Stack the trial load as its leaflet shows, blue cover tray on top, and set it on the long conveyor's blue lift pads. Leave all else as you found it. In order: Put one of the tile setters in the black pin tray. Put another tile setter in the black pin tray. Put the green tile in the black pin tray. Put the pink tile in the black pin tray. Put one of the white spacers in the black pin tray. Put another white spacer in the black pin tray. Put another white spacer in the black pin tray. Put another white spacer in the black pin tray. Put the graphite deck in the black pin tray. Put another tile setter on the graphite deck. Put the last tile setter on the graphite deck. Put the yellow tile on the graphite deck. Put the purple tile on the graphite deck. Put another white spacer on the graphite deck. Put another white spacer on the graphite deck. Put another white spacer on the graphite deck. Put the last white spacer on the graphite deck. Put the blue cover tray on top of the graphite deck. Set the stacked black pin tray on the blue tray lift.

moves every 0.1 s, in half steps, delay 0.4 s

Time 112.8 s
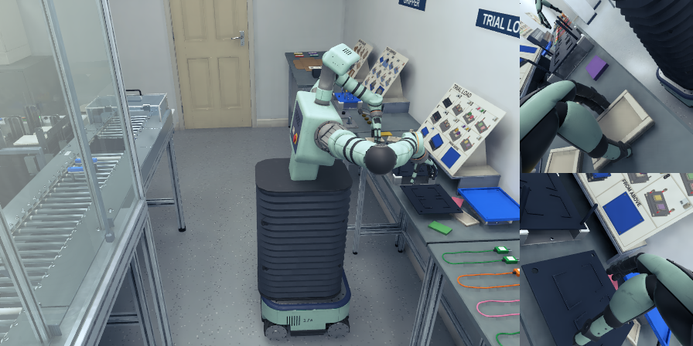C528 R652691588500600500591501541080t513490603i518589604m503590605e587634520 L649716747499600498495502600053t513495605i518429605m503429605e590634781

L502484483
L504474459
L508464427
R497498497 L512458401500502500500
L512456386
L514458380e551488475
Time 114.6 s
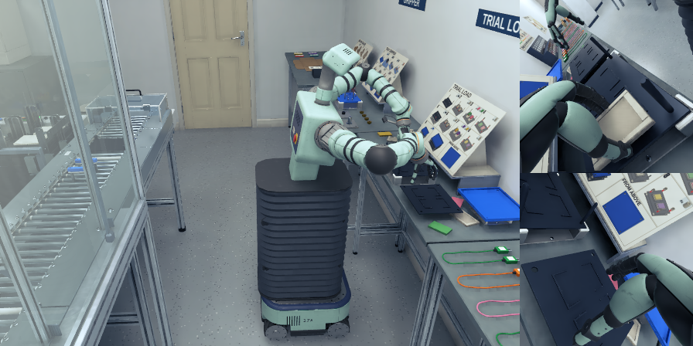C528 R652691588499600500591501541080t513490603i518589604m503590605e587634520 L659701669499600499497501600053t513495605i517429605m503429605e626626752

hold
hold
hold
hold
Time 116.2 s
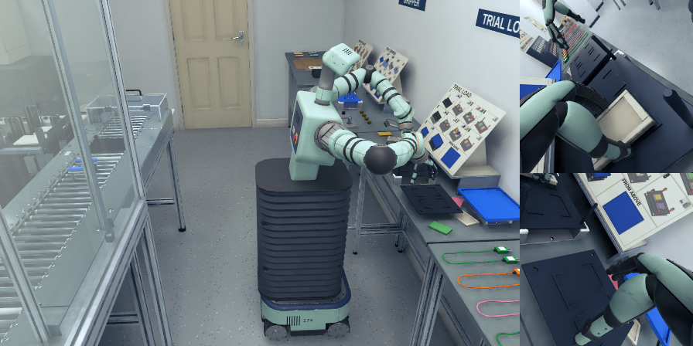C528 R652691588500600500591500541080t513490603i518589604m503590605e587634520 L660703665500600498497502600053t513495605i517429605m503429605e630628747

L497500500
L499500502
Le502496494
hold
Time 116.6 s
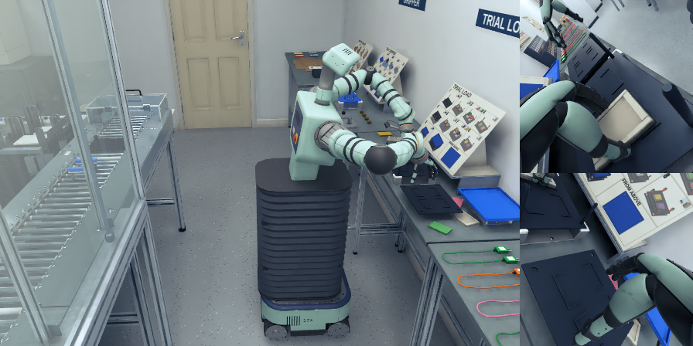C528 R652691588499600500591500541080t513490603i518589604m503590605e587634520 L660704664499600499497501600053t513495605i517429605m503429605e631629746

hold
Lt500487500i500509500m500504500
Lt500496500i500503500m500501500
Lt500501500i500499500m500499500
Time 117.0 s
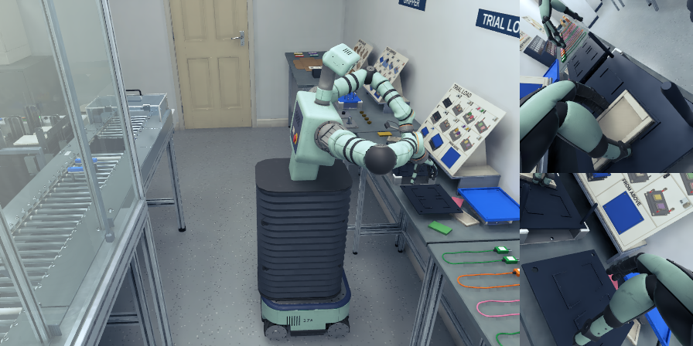C528 R652691588500600500591500541080t513490603i518589604m503590605e587634520 L660705664499600499498501600053t513495605i517429605m503429605e631629745

Lt500501500i500499500m500499500
Lt500502500i500498500m500498500
Lt500502500i500498500m500497500
Lt500506500i500493500m500493500
Lt500505500
Lt500502500
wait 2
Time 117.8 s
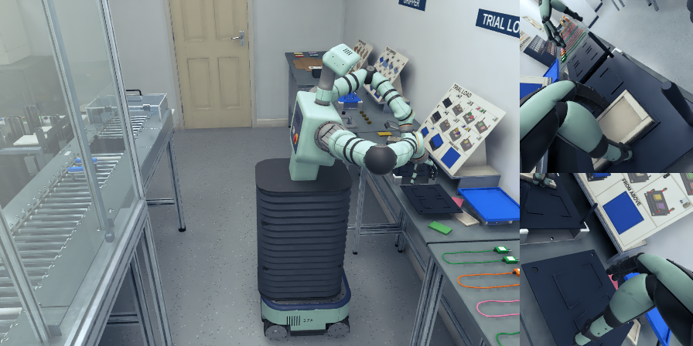C528 R652691588500600500591500541080t513490603i518589604m503590605e587634520 L660705664499600499497501600059t513498605i517427605m503426605e631628745

hold
L497496500
L496488502
L498478506
L501470520500502500500
L506470539500506500500
L512486569500512500500
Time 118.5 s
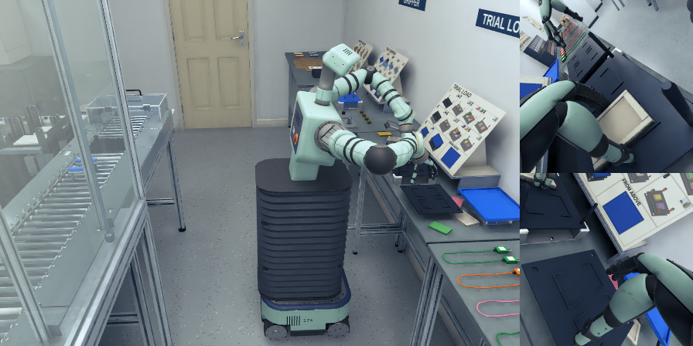C528 R652691588500600500591500541080t513490603i518589604m503590605e587634520 L660705664499600499497501600068t513501605i517421605m503420605e631628745

L519502594500516500500
L520510608500518500500
L522516615500518500500
L522518615500520500500e470546540
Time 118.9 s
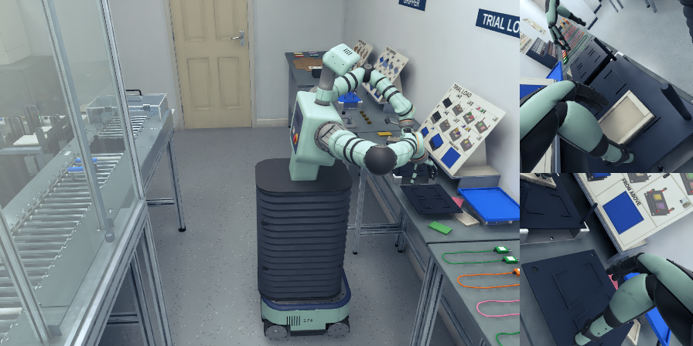C528 R652691588500600500591500542080t513490603i518589604m503590605e587634520 L661699669499600499500501600068t513501605i517421605m503420605e628627749

L522518615500520500500e474552533
L522518615500518500500e483550522
L522518615503520500500e488548514
L522518615503520500500e496552505
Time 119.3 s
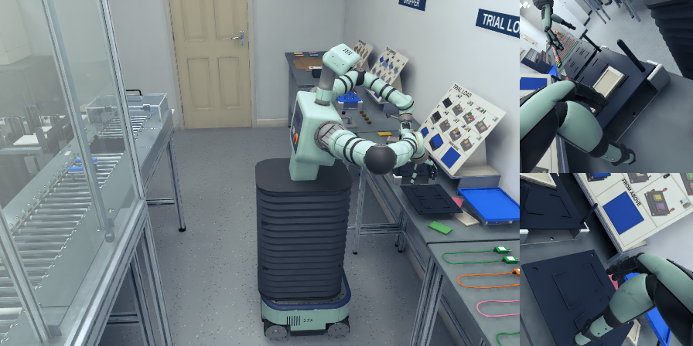C528 R652691588500600500591500541080t513490603i518589604m503590605e587634520 L666702691499600498512502599068t513501605i517421605m503420605e621635761

L524518613503518500500e504552495
L520518608503518500500e512552486
L518516598503516500500e518548479
L514510573501512498500e520536477
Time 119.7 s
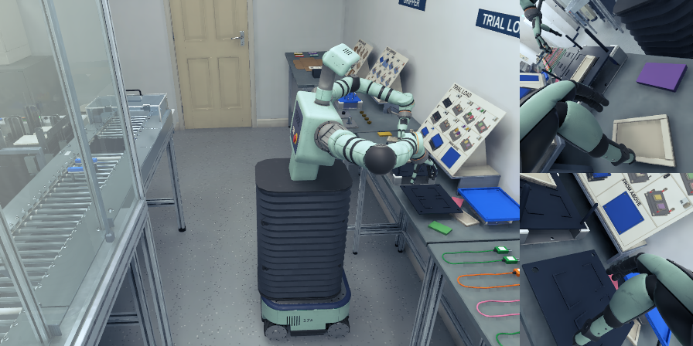C528 R652691588500600500591500541080t513490603i518589604m503590605e587634520 L671706717499600498528502596068t513501605i517421605m503420605e616646767

L507506546503508500500e518522479
L503502521503504500500
hold
hold
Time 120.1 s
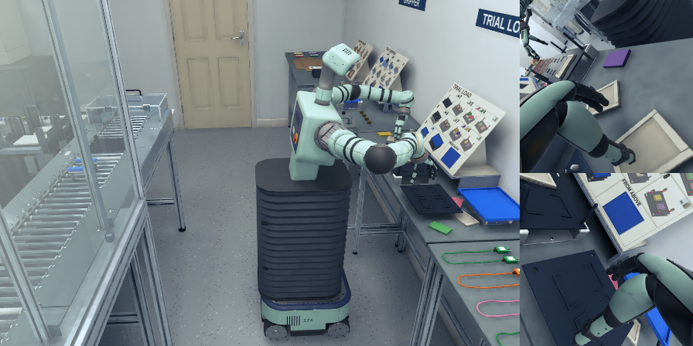C528 R652691588500600500591500541080t513490603i518589604m503590605e587634520 L676710740499600498540502592068t513501605i517421605m503420605e617656766

hold
hold
L497498497
hold
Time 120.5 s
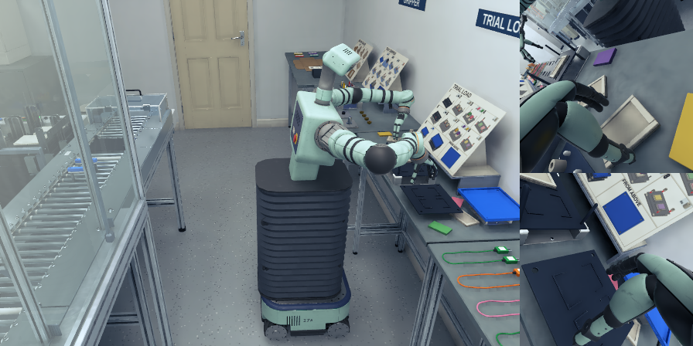C528 R652691588500600500591500542080t513490603i518589604m503590605e587634520 L677711747499600498544502590068t513501605i517421605m503420605e619659763

hold
L498496499
hold
hold
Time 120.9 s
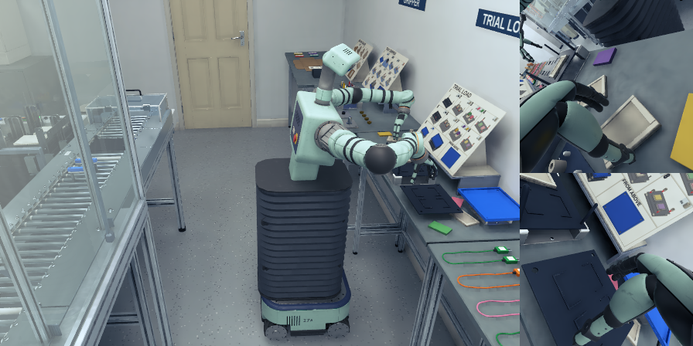C528 R652691588500600500591501541080t513490603i518589604m503590605e587634520 L677711746499600499544502590068t513501605i517421605m503420605e619659763

L497504500
L497510500
L497516500e505522491
L497520500e505526488
L496516499
L496506499
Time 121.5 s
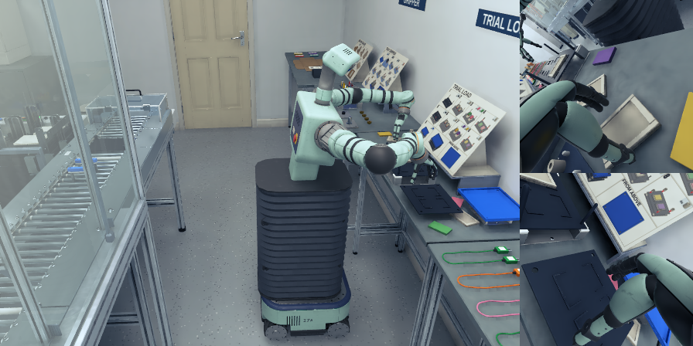C528 R652691588500600500591500541080t513490603i518589604m503590605e587634520 L677712746499600499543502590068t513501605i517421605m503420605e619659763

L498500499
L498498499
hold
hold
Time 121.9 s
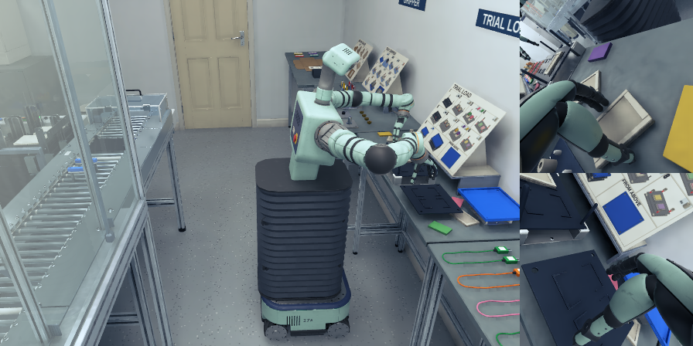C528 R652691588499600500591501541080t513490603i518589604m503590605e587634520 L677716746499600499543502590068t513501605i517421605m503420605e619663762

Lt500498500i500503500m500503500
Lt500496500i500505500m500505500
hold
Lt500496500i500505500m500505500
Lt500497500i500505500m500505500
Lt500496500i500505500m500505500
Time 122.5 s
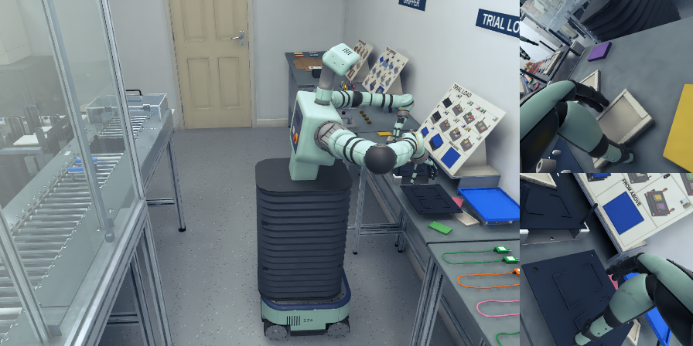C528 R652691588500600500591500541080t513490603i518589604m503590605e587634520 L677716746499600499543502590066t513500605i517422605m503422605e619664762

Lt500499500i501500500m500505500
Lt500498500i500502500m500501500
Lt500491500i500506500m500502500
Lt501484499i500510499m500504499
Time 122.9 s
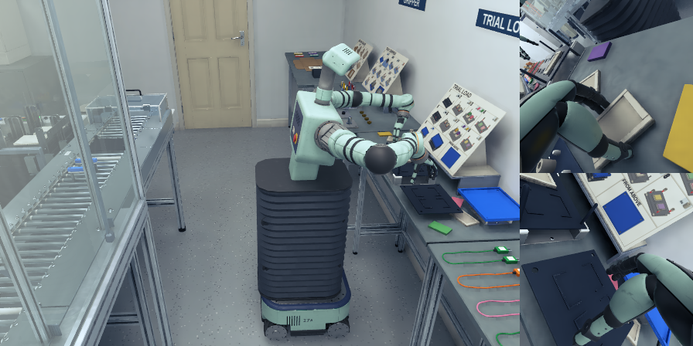C528 R652691588500600500591500541080t513490603i518589604m503590605e587634520 L677716746499600499543502590056t513496605i517428605m503427605e619664762

Lt501482499i500510499m500505499
Lt501482499i500511499m500507499
hold
Li500511499
L497496497
L495488490500498500500
L490478478500496500500
L480466450500494500500
L471456424500490500500
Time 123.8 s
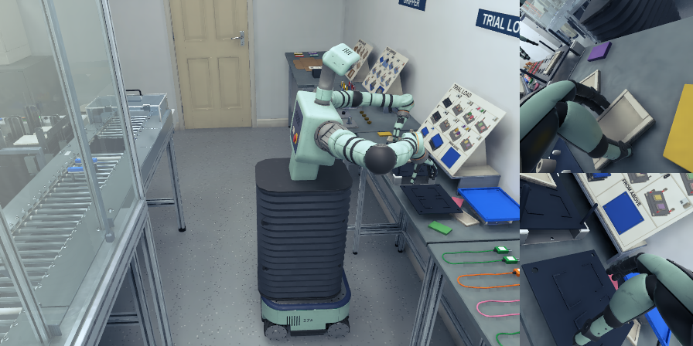C528 R652691588500600500591500541080t513490603i518589604m503590605e587634520 L677716746499600499544501590053t513495605i518430605m503429605e619664762

L465452403499486502500
L461450392499484502500
L461452389497484500500
L462452388497484500500
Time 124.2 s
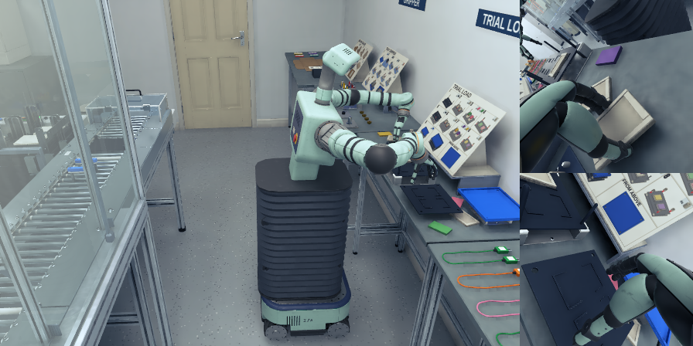C528 R652691588499600500591501541080t513490603i518589604m503590605e587634520 L675711738500600499540501592053t513495605i518430605m503429605e616662765

L464454389497484500500
L465458388497484500500
L473472384497484500500
L482486381497486500500
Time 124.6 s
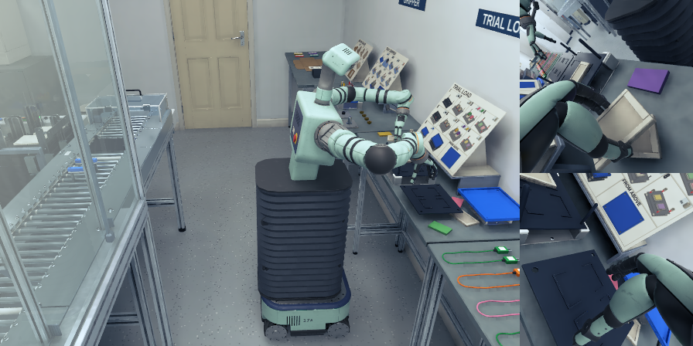C528 R652691588499600500591501541080t513490603i518589604m503590605e587634520 L667701715500600500529500596053t513495605i518430605m503429605e612659769

L491500379497486500500
L497508375497484500500e555512434
L498512374497484500500
L498512377498484499500
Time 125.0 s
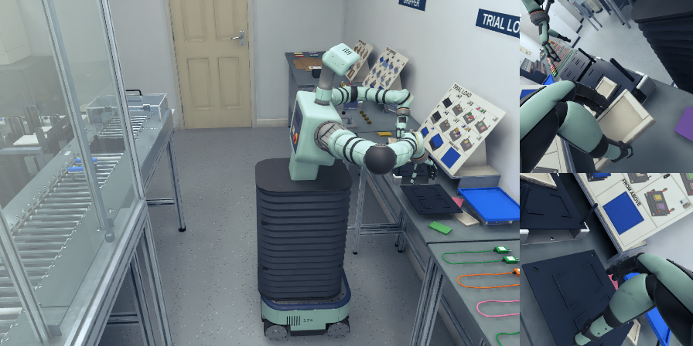C528 R652691588500600500591501541080t513490603i518589604m503590605e587634520 L661695690500600500517500598053t513495605i518430605m503429605e617658766

L499514388498486499500
L498516405498488499500
L497516436498490499500
L498512466
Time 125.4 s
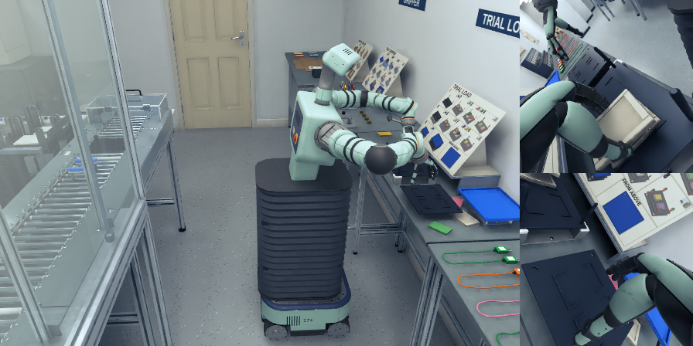C528 R652691588499600500591501541080t513490603i518589604m503590605e587634520 L661697662499600499506501600053t513495605i518430605m503429605e629660751

L498506487
L498500499
L499496502498500499500
hold
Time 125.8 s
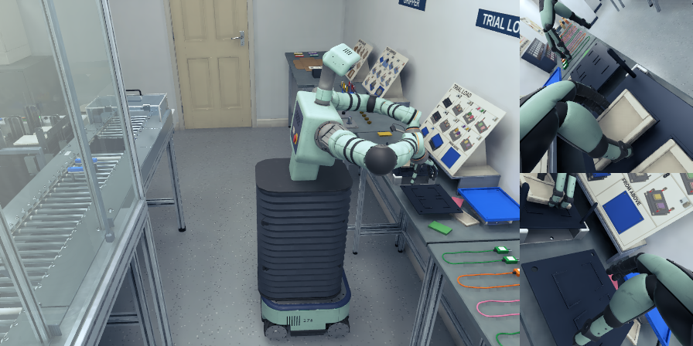C528 R652691588499600500591500541080t513490603i518589604m503590605e587634520 L661702644499600499498501600053t513495605i518430605m503429605e636662736

hold
hold
L497498503
hold
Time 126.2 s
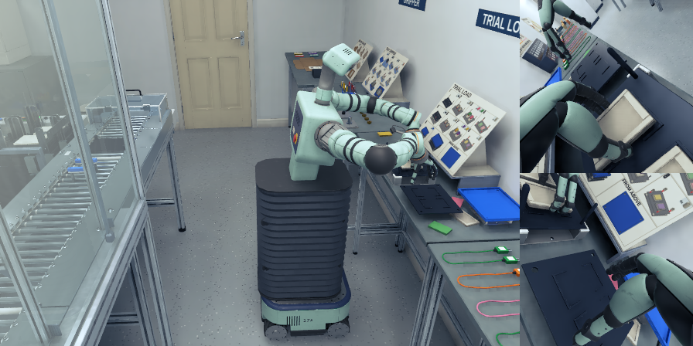C528 R652691588500600500591500541080t513490603i518589604m503590605e587634520 L661702643500600499498501600053t513495605i518430605m503429605e636663735

L497496503
hold
L497496503
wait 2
L499498502
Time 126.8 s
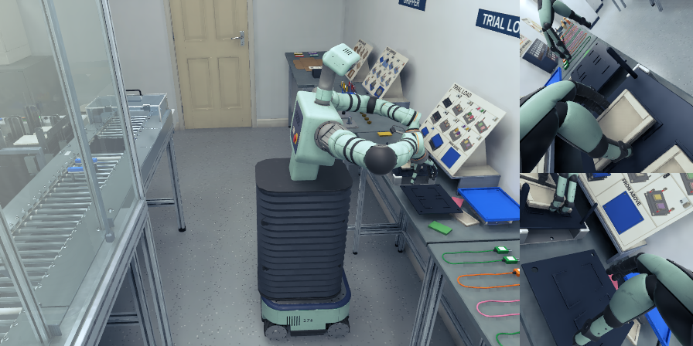C528 R652691588500600500591500541080t513490603i518589604m503590605e587634520 L661702644500600498498502600053t513495605i518430605m503429605e636663735

L500500500501500498500
L500504500
L497504500
L497504500
L499504502500500497500
L499502502
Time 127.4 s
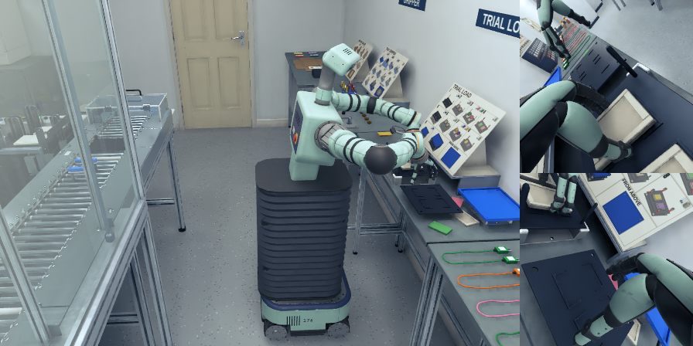C528 R652691588500600500591500541080t513490603i518589604m503590605e587634520 L661703644500600499498501600053t513495605i518430605m503429605e636663735

hold
L496498502
hold
hold
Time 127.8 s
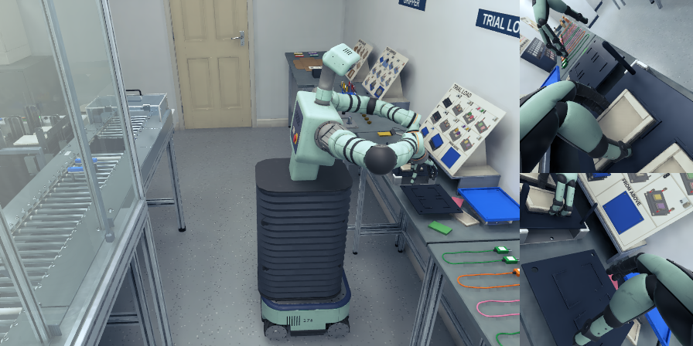C528 R652691588500600500591500541080t513490603i518589604m503590605e587634520 L661705643501600499498501600053t513495605i518430605m503429605e636665735

hold
R500500484501498498500t500505501i500495501m500494500 L499498502t500491500i499506500m500503500
R503504463501494498500t500511501i500489501m500489500 Lt499500500i500501500m500501500
R505512433500486500500i500488501m500488500 Lt500501500i500499500m500499500
R509522407500482500500t500512500i500489500m500488500 L497496503t500502500i500498500m500498500
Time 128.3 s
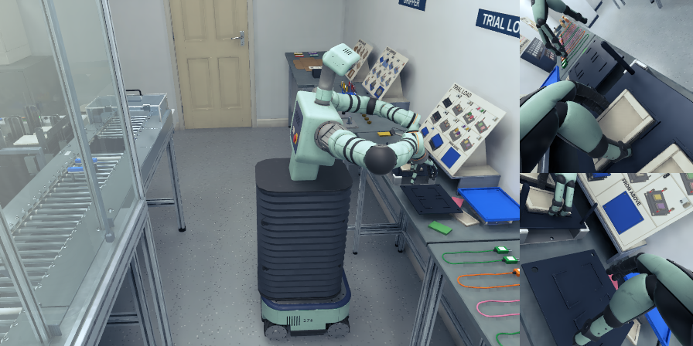C528 R652691588500600500591500541080t513490603i518589604m503590605e587634520 L661705643501600499498501600053t513495605i518430605m503429605e636665735

R513534397500482497500t500508501i500496501m500498500 L499488504500498500500t500502500i500498500m500497500
R514548396501480496500t500501500i500499500m500499500 L499480510500496500500t500502500i500497500m500497500
R512558401500478497500t500503500i500499500m500499500 L499468528500490500500t500503500i500493500m500494500
R508560414500480497500t501515499i500491500m500493500 L499458552500482500500t500502500i500494500
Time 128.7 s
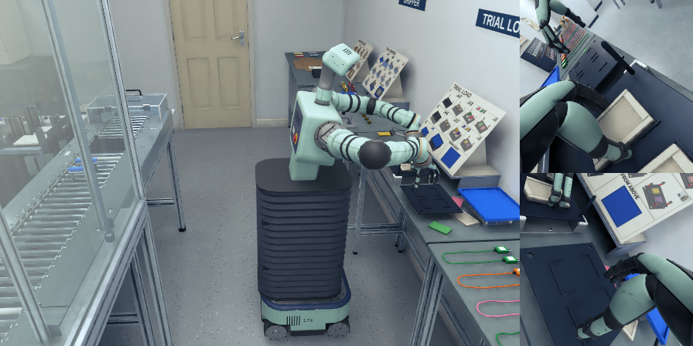C528 R653693579500600501588500547068t513499605i518579606m503580605e580628520 L661705643501600499498501600056t513497605i518429605m503429605e636665735

R504546440500486497500t500500499i500501500m500498500 L501456578499474502500t500501500i500496500
R502528462497490497500t500502500i500499500m500498500 L500458598500466503500
R498510485t499494500i500502499 L501460609502462501500
R497500497 L501460612502460501500
